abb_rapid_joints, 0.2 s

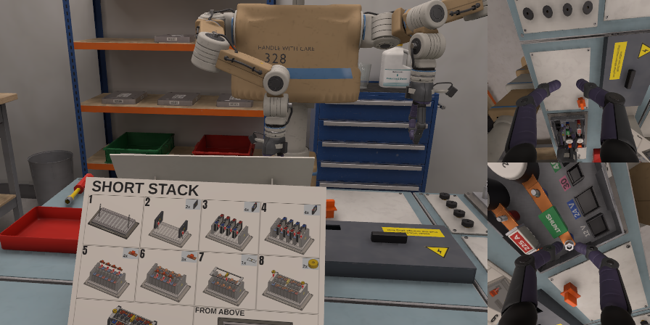R joints 82 -4 -109 84 -71 -6 30, 323 -44 59, -1 -1 -100, -86 51 0, 19, tips 0 -18 146, 0 17 147. L joints 119 48 -119 117 -75 13 -25, 347 332 226, 0 0 -100, 100 0 0, 24, tips 0 20 146, 0 -20 146. Torso joints 627. Base. Camera 1551 25 537, -94 -12 -32, -13 99 1
T_ROB_R: MoveAbsJ [81.9,-4.4,-109.1,84.4,-71.0,-6.3,30.1], vmax, fine, tool0;
T_ROB_R: g_MoveTo 19.1;
T_ROB_R: Set_thumb [0.0,-18.2,145.8];
T_ROB_R: Set_index [0.0,17.5,146.6];
T_ROB_L: MoveAbsJ [118.9,48.5,-119.2,117.1,-75.3,13.2,-24.7], vmax, fine, tool0;
T_ROB_L: g_MoveTo 24.2;
T_ROB_L: Set_thumb [0.0,20.3,145.7];
T_ROB_L: Set_index [0.0,-20.4,146.2];
Set_torso [626.9];
Set_base [0.0,0.0,0.0];

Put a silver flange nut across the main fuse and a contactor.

T_ROB_R: MoveAbsJ [85.6,-3.0,-108.8,88.6,-71.6,-4.0,32.6], vmax, fine, tool0;
T_ROB_R: g_MoveTo 20.9;
T_ROB_R: Set_thumb [0.0,-18.3,145.7];
T_ROB_R: Set_index [0.0,18.4,146.6];
T_ROB_L: MoveAbsJ [118.8,48.5,-119.2,117.1,-75.2,13.1,-24.7], vmax, fine, tool0;
T_ROB_L: g_MoveTo 24.3;
T_ROB_L: Set_thumb [0.0,20.4,145.6];
T_ROB_L: Set_index [0.0,-20.5,146.1];
Set_base [0.0,0.1,0.0];
